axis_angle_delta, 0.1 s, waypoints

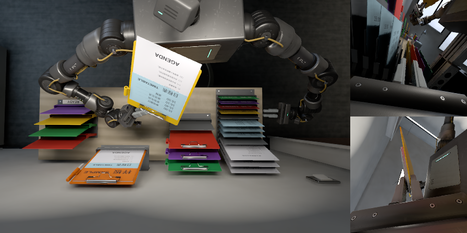R 326 -183 1191, -9 77 63, -72 39 -57, 12. L 358 421 889, -7 -100 1, -95 7 30, 14. Base. Camera 390 -56 2106, -4 -1 -100, 6 100 -1

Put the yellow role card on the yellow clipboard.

right position: 0.0 0.0 0.1; rotation: 0.88 0.06 -0.47 0.1; gripper: 0.0
left position: -0.1 -0.1 -1.1; rotation: 0.25 -0.97 0.08 2.1
base: 0.0 0.0 -0.1
